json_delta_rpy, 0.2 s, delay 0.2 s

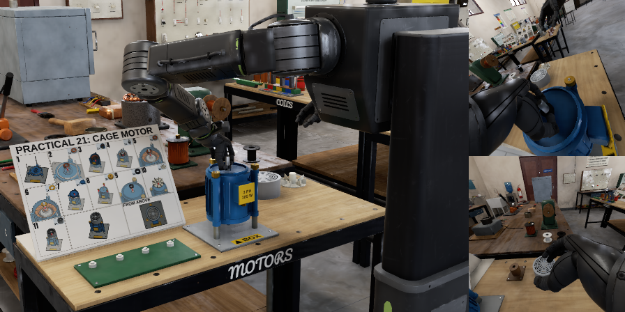R 525 -223 1023, 23 67 -71, 95 -32 0, 35, tips 13 15 104, 20 63 105, 5 63 105, -8 34 56, -18 33 50. L 491 68 940, -18 -16 -97, -57 82 -3, 11, tips 15 -22 91, 15 -54 92, 5 -38 54, -9 -35 48, -18 -35 44. Base. Camera -796 942 1412, 79 -55 -27, -57 -82 -1

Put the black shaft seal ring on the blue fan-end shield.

{"left": {"grip": 0.00}}
